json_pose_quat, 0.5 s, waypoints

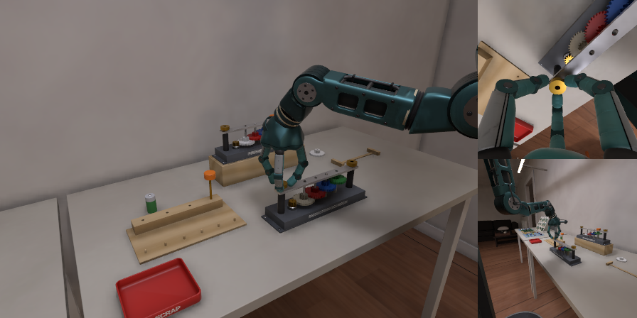R 396 177 910, 0 0 -100, -95 -31 0, 27, tips 0 -24 151, 18 11 152, -18 10 152. Base. Camera -152 546 1257, 83 -39 -40, -44 -90 -3
{"arm": {"position": [0.396, 0.177, 0.910], "rotation": [0.001, 0.809, -0.587, 0.001], "gripper": 0.027, "thumb": [0.000, -0.024, 0.151], "index": [0.018, 0.011, 0.152], "middle": [-0.018, 0.010, 0.152]}, "base": [0.000, 0.000, 0.000]}

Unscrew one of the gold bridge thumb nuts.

{"arm": {"position": [0.396, 0.177, 0.909], "rotation": [0.001, 0.642, -0.767, 0.000], "gripper": 0.025, "thumb": [0.000, -0.022, 0.151], "index": [0.019, 0.010, 0.151], "middle": [-0.016, 0.009, 0.150]}}
